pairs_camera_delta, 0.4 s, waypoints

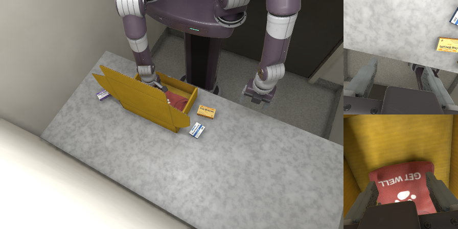R -90 -103 1128, 8 41 91, 46 -82 33, 87. L 327 -47 895, 9 41 91, -90 -35 24, 80. Base. Camera 1047, -8 -41 -91

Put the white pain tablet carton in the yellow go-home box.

R: position x=-13 y=-41 z=-66 rotation rx=-0.3 ry=-3.1 rz=-6.9 grip=-11 | L: position x=+0 y=+0 z=+0
